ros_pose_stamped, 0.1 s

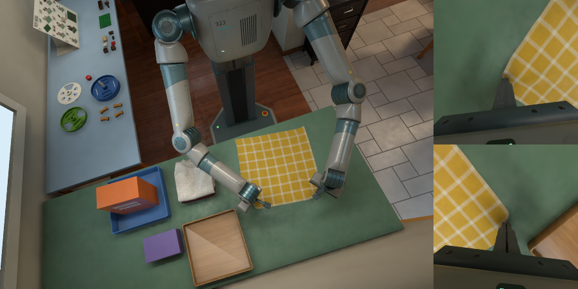R 661 -123 13, 1 0 -100, 63 -77 1, 2. L 691 212 13, 1 0 -100, -78 -63 -1, 0. Base. Camera 843 -139 1244, -40 -6 -91, 23 96 -16
right_pose: {position: {x: 0.6614, y: -0.1231, z: 0.0133}, orientation: {x: 0.942, y: 0.336, z: 0.005, w: 0.002}}
right_gripper: {position: 0.0020}
left_pose: {position: {x: 0.6906, y: 0.2123, z: 0.0133}, orientation: {x: -0.903, y: 0.430, z: -0.004, w: 0.003}}
left_gripper: {position: 0.0000}
base: {forward: 0.0000, left: 0.0000, turn_left: 0.000}

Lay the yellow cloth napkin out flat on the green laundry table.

right_pose: {position: {x: 0.6589, y: -0.1211, z: 0.0092}, orientation: {x: 0.942, y: 0.335, z: 0.004, w: 0.001}}
right_gripper: {position: 0.0015}
left_pose: {position: {x: 0.6873, y: 0.2104, z: 0.0090}, orientation: {x: -0.903, y: 0.430, z: -0.003, w: 0.002}}
left_gripper: {position: 0.0024}
base: {forward: -0.0002, left: -0.0002, turn_left: 0.000}
